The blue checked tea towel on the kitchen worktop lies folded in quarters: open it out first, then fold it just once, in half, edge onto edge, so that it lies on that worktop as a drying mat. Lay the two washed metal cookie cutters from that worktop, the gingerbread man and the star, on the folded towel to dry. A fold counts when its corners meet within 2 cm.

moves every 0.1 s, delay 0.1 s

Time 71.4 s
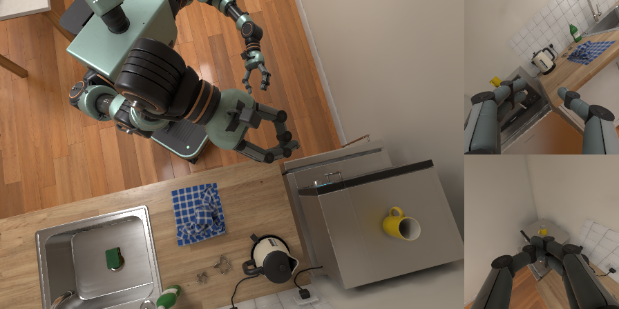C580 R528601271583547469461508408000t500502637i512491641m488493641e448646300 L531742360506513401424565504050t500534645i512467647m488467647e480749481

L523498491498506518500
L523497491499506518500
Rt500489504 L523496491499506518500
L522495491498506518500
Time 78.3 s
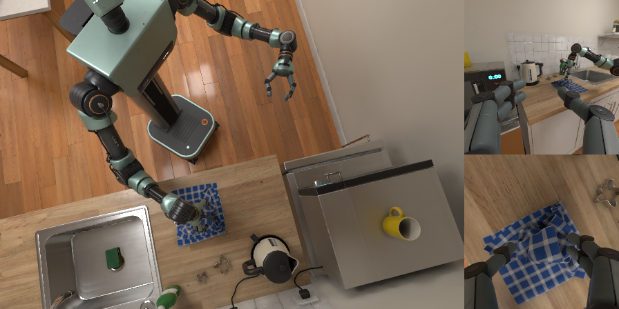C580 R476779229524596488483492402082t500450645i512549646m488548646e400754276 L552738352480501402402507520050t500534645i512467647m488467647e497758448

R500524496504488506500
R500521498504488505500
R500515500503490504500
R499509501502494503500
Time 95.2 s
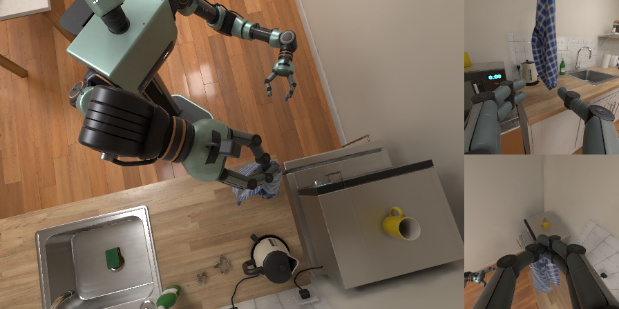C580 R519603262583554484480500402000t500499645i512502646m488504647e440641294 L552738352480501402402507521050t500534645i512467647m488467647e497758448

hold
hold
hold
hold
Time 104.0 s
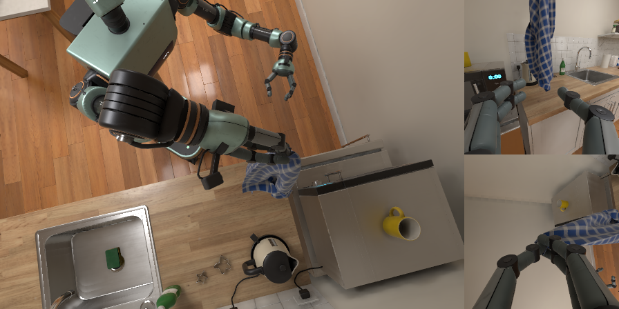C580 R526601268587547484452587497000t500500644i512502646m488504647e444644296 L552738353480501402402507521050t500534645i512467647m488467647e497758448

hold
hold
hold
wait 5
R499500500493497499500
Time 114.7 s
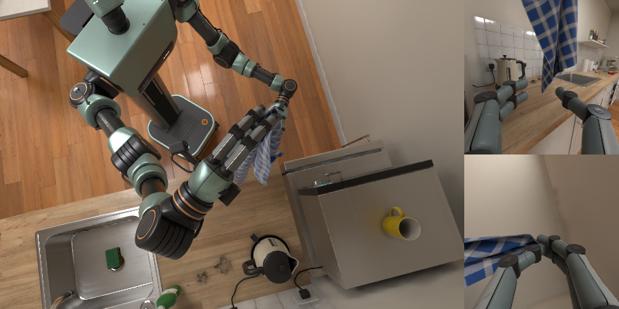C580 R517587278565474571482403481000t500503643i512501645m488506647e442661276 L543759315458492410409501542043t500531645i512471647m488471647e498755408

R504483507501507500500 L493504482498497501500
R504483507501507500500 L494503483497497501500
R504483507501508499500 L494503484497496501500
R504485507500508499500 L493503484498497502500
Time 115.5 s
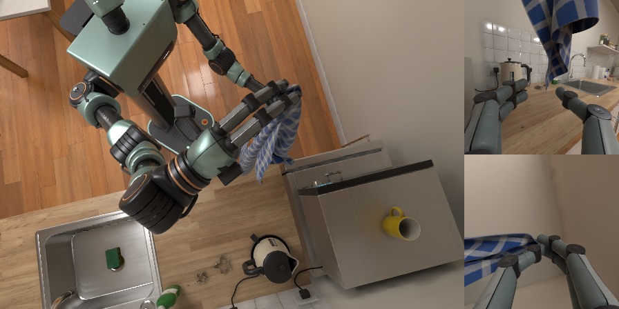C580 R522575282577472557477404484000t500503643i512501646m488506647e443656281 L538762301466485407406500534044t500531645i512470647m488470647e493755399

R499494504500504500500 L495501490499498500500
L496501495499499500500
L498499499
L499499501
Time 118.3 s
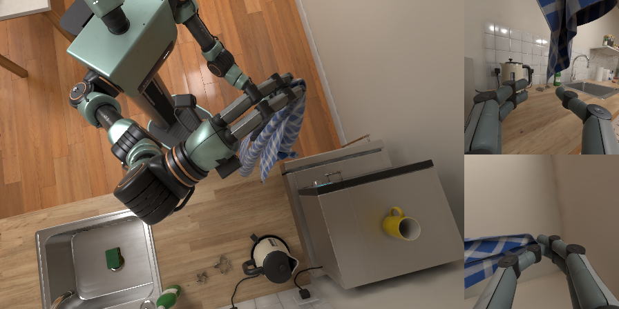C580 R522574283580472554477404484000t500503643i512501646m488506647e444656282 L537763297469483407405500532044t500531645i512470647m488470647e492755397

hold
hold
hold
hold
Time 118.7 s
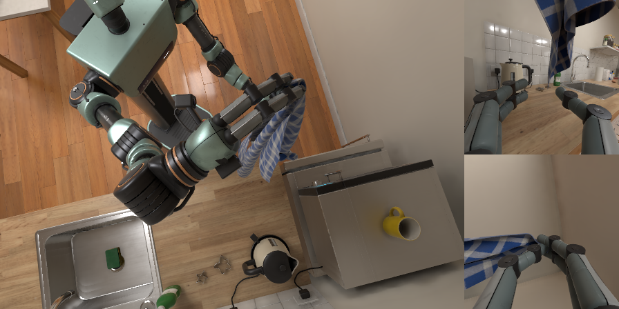C580 R522574283580472554477404484000t500503643i512501646m488506647e444656282 L537763297469483407405500532044t500531645i512470647m488470647e492755397

hold
hold
hold
hold
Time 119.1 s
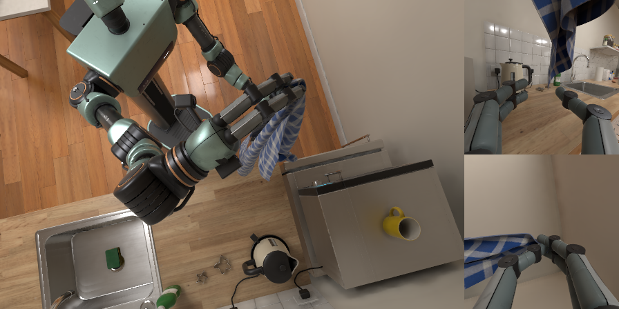C580 R522574283580472554477404484000t500503643i512501646m488506647e444656282 L537763297469483407405500532044t500531645i512470647m488470647e492755397

hold
hold
hold
hold
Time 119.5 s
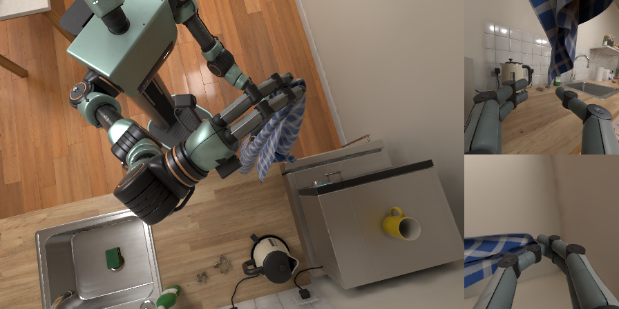C580 R522574283580472554477404484000t500503643i512501646m488506647e444656282 L537763297469483407405500532044t500531645i512470647m488470647e492755397

hold
hold
hold
hold
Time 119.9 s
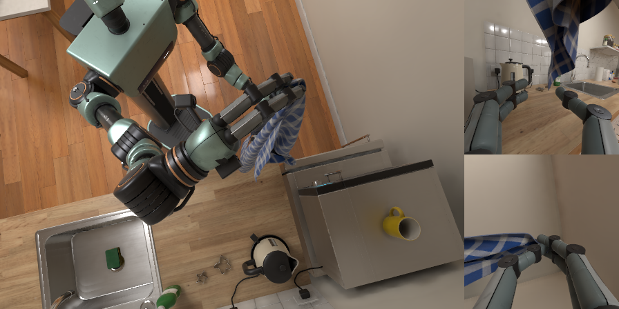C580 R522574283580472554477404484000t500503643i512501646m488506647e444656282 L537763297469483407405500532044t500531645i512470647m488470647e492755397

hold
hold
hold
hold
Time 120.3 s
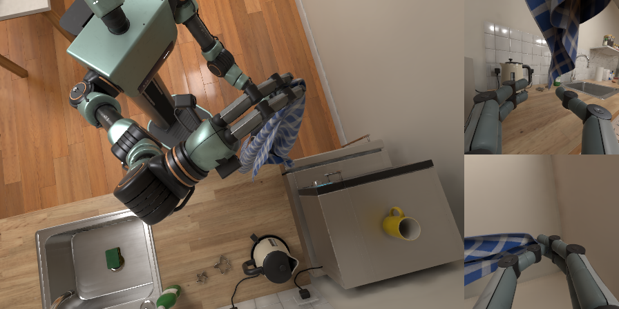C580 R522574283580472554477404484000t500503643i512501646m488506647e444656282 L537763297469483407405500532044t500531645i512470647m488470647e492755397

hold
hold
hold
hold
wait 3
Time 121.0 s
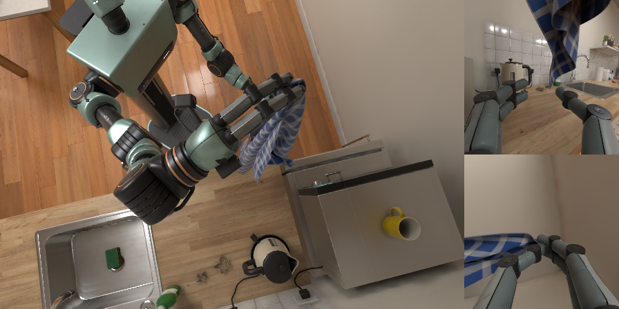C580 R522574283580472554477404484000t500503643i512501646m488506647e444656282 L537763297469483407405500532044t500531645i512470647m488470647e492755397

hold
hold
hold
hold
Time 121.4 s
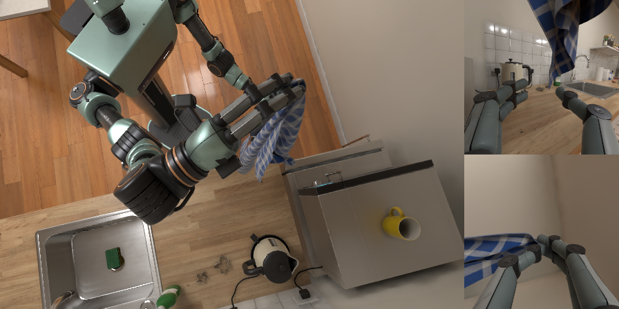C580 R522574283580472554477404484000t500503643i512501646m488506647e444656282 L537763297469483407405500532044t500531645i512470647m488470647e492755397

hold
hold
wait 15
L498498498
L496497494500501500500
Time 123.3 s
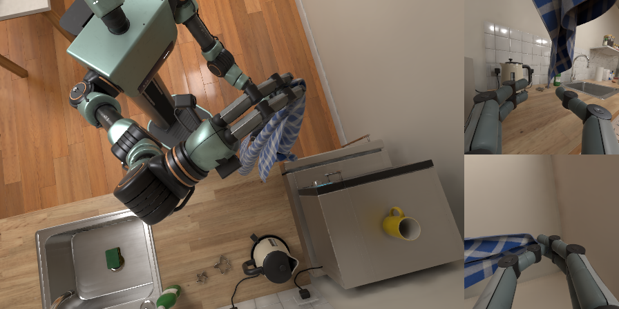C580 R522574283580472554477404484000t500503643i512501646m488506647e444656282 L537763297469483407405500532044t500531645i512470647m488470647e492755397

L492496490500502500500
L489494488500502500500
L488493488500502500500
L488493488500503500500
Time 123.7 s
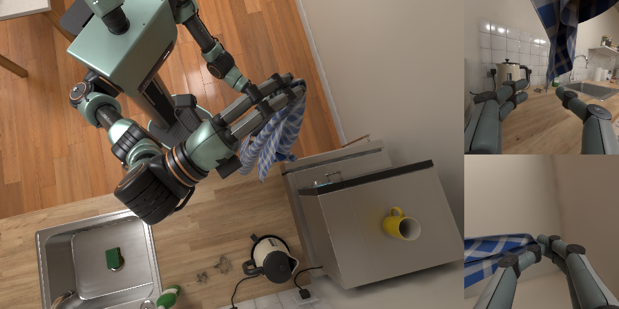C580 R522574283580472554477404484000t500503643i512501646m488506647e444656282 L534762292466483407406500534044t500531645i512470647m488470647e492753394

L489494490
L491495492500502499500
L494496496
L496496498500501500500
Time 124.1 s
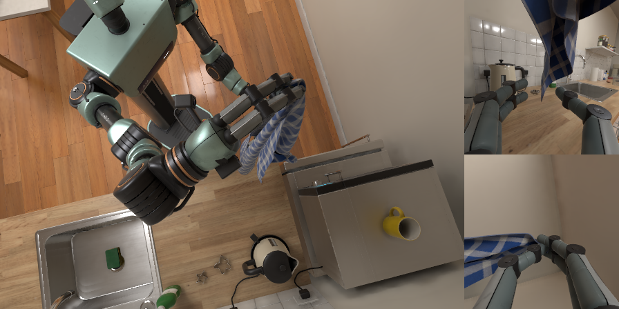C580 R522574283580472554477404484000t500503643i512501646m488506647e444656282 L530760288463483409407500537044t500531645i512470647m488470647e491751390

L497498500
hold
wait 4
L497500498t500495500i500506500m500506500
L496501495
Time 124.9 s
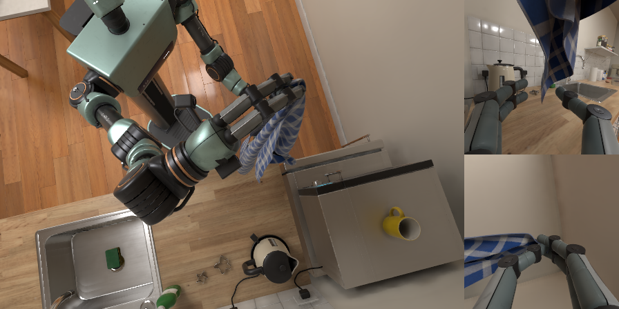C580 R522574283580472554477404484000t500503643i512501646m488506647e444656282 L530760287463483409407500538044t500531645i512470647m488470647e491751390

L495502494t500495500i500506500m500506500
L496501494t500495500i500506500m500506500
L496501495t500495500i500506500m500506500
L497500497t500495500i500506500m500506500
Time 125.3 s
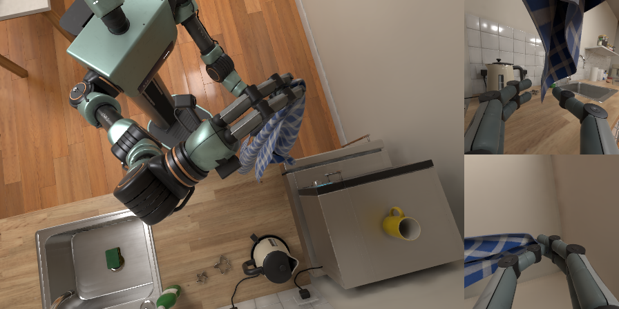C580 R522574283580472554477404484000t500503643i512501646m488506647e444656282 L528761284463483409407500538031t500525645i512477647m488477647e492749388

Lt500495500i500506500m500506500
L499498501t500495500i500506500m500506500
Lt500495500i500506500m500506500
Lt500495500i500506500m500506500
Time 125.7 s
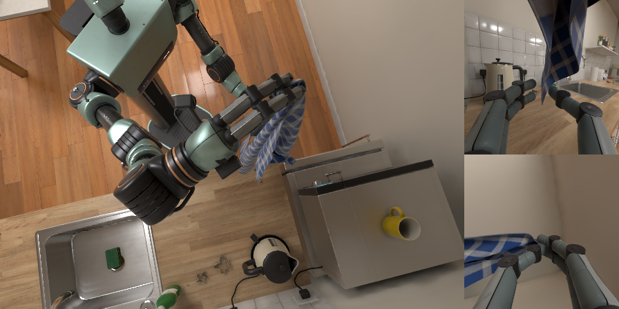C580 R522574283580472554477404484000t500503643i512501646m488506647e444656282 L528761283463483409407500538017t500519645i512484647m488484647e492748387

Lt500495500i500506500m500506500
Lt500495500i500506499m500506499
Lt500495500i500506499m500506499
Lt500495500i500506500m500506500
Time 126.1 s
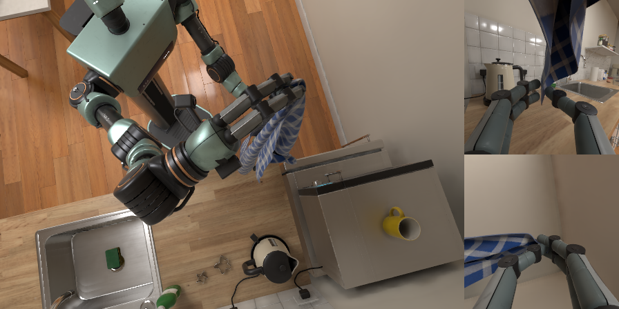C580 R522574283580472554477404484000t500503643i512501646m488506647e444656282 L528761283463483409407500538004t500513645i512491647m488491647e492748387

Lt500495500
Lt500495500i500505500m500505500
Lt500493499i500506499m500506499
Lt500490495i500508496m500508496
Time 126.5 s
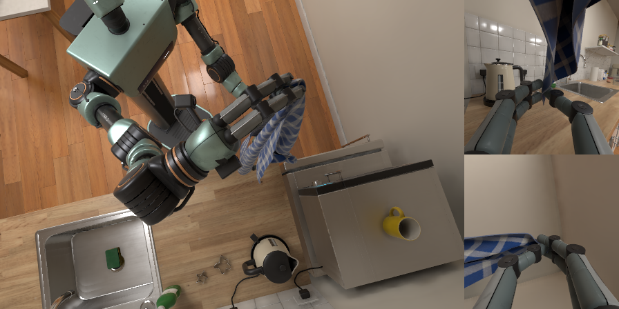C580 R522574283580472554477404484000t500503643i512501646m488506647e444656282 L528761283463483409407500538000t500510647i512494648m488495648e492748387

Lt500477487i500519490m500519490
Lt500467478i500527484m500527484
Lt500466476i500528483m500528483
Lt500468477
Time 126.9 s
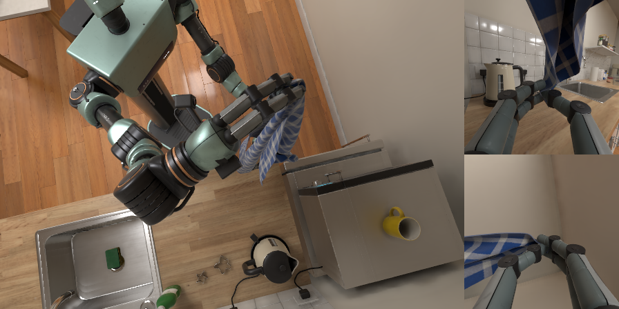C580 R522574283580472554477404484000t500503643i512501646m488506647e444656282 L528761283463483409407500538000t500505645i512499646m488499646e492748387

Li500525484
Lm500523485
hold
hold
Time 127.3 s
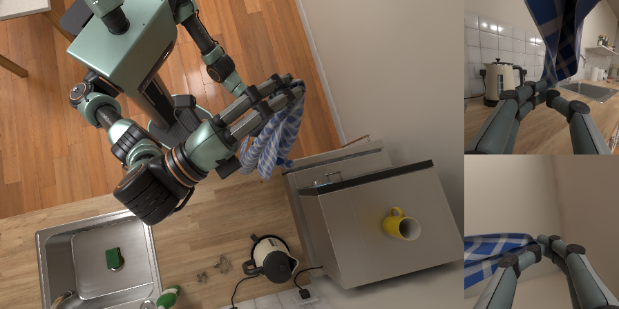C580 R522574283580472554477404484000t500503643i512501646m488506647e444656282 L528761283463483409407500538000t500504644i512500646m488502645e492748387

hold
hold
hold
hold
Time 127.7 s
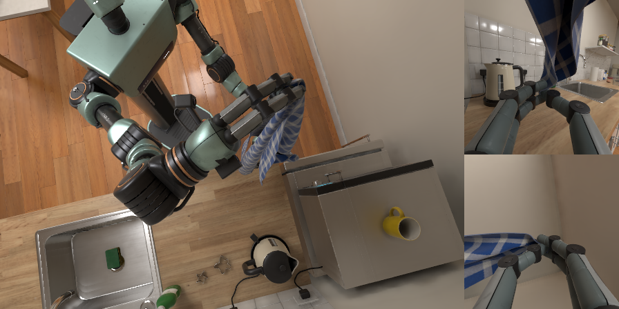C580 R522574283580472554477404484000t500503643i512501646m488506647e444656282 L528761283463483409407500538000t500504644i512500646m488502645e492748387

hold
hold
hold
hold
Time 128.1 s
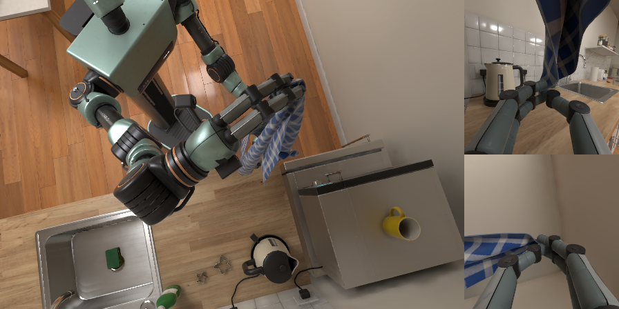C580 R522574283580472554477404484000t500503643i512501646m488506647e444656282 L528761283463483409407500538000t500504644i512500646m488502645e492748387

hold
hold
hold
hold
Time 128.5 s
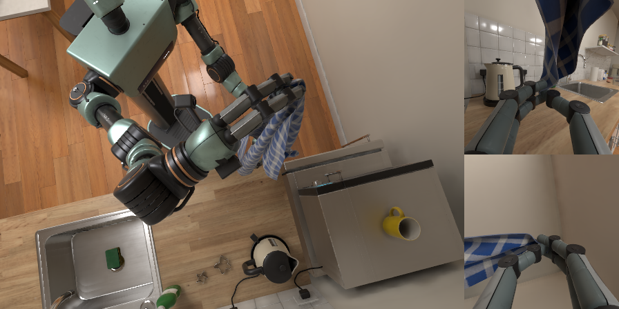C580 R522574283580472554477404484000t500503643i512501646m488506647e444656282 L528761283463483409407500538000t500504644i512500646m488502645e492748387

hold
hold
hold
hold
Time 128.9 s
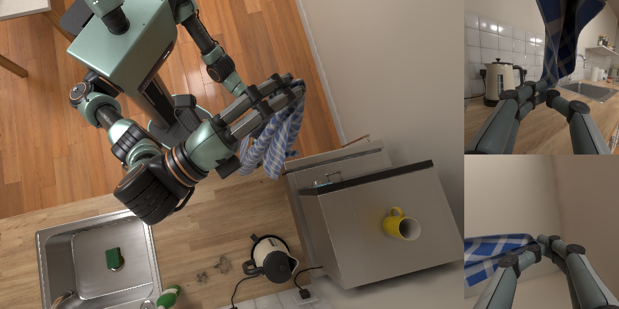C580 R522574283580472554477404484000t500503643i512501646m488506647e444656282 L528761283463483409407500538000t500504644i512500646m488502645e492748387

hold
hold
hold
hold
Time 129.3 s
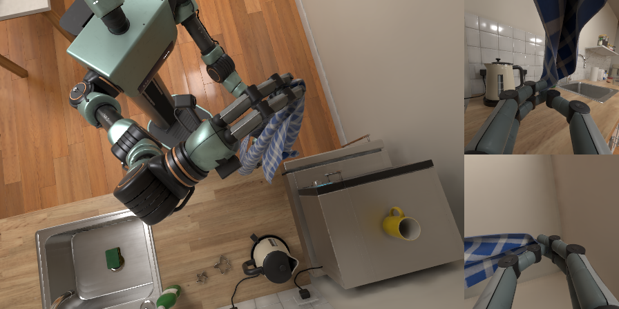C580 R522574283580472554477404484000t500503643i512501646m488506647e444656282 L528761283463483409407500538000t500504644i512500646m488502645e492748387

hold
hold
hold
hold
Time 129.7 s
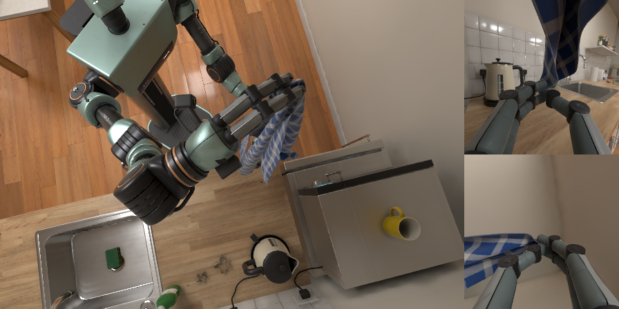C580 R522574283580472554477404484000t500503643i512501646m488506647e444656282 L528761283463483409407500538000t500504644i512500646m488502645e492748387

hold
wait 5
R491506495497501504500 L500498502501501495500
R483513487495502508500 L501497504503501490500
R472518482494502510500 L502493506503502487500
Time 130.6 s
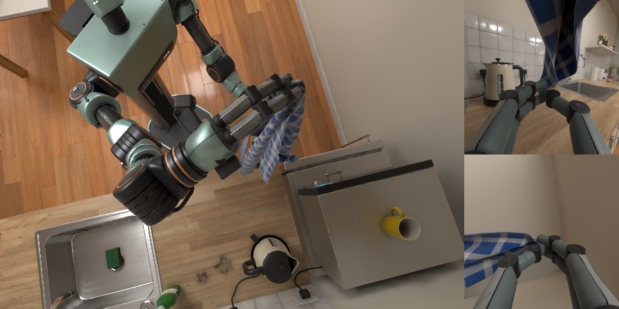C580 R521575282580475554479403486000t500503643i512501646m488506647e443656281 L528761283462484409408502538000t500504644i512500646m488502645e493747387

R466521480493501510500 L501490508503502486500t500470478
R461524478493500510500 L503484510503502485500
R460526478493500509500 L504484512503502485500
R461527478494500508500 L506481515502501485500
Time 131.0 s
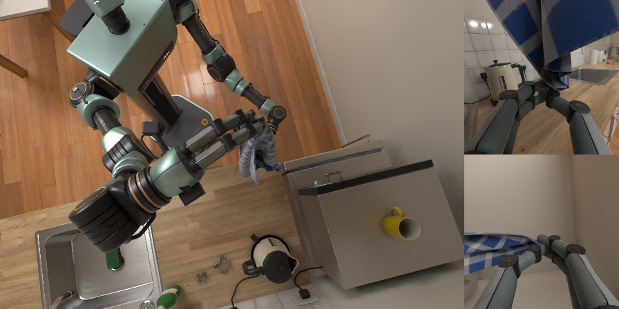C580 R509584273584491554493400495000t500503643i512501646m488506647e437658274 L530758286458497409411518541000t500503644i512499647m488501645e493749389

R462528479495500507500 L508479517502501485500t500471479
R462530479496499506500 L509477520502500485500
R463531479496499505500 L509474520502500485500
R463532479496499504500 L509474521503499484500
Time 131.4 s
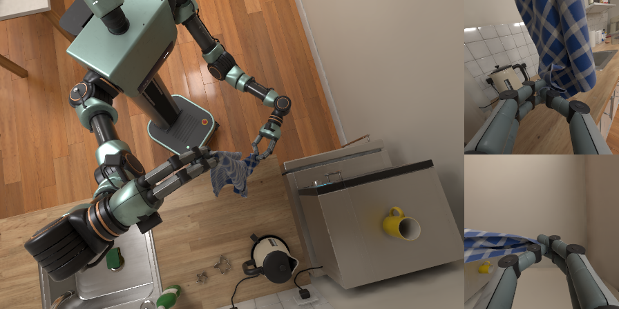C580 R493597263584503554503400502000t500503643i512501646m488506647e430665265 L533750292457509410417535543000t500503643i512499647m488501645e493750391

R464533479497499504500 L509472522503499484500
R465535479497499503500 L508470523503499484500t500472480i500527482
R465536480498499503500 L509469524503498483500
R467538481498499502500 L510468525503498483500
